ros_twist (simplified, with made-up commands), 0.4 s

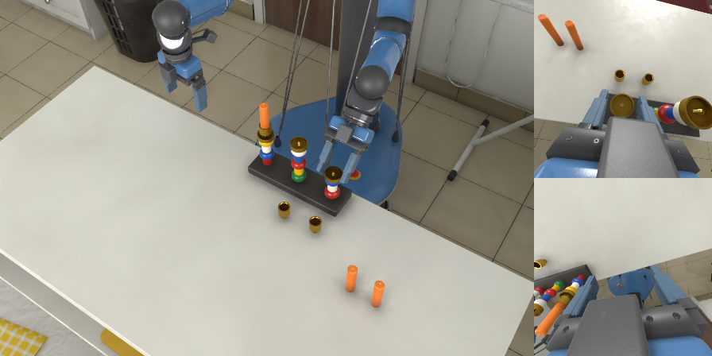R 638 2 206, 0 0 -100, 0 -100 0, 94. L 539 373 115, 70 9 -71, 13 -99 0, 52. Camera 1276 889 1217, -44 -44 -78, -67 74 -4

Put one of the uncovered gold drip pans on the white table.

right_twist: {linear: {x: 0.000, y: 0.000, z: 0.000}, angular: {x: 0.00, y: 0.00, z: 0.00}}
right_gripper: {position: 0.094}
left_twist: {linear: {x: -0.002, y: -0.001, z: 0.000}, angular: {x: 0.00, y: 0.00, z: 0.00}}
left_gripper: {position: 0.046}
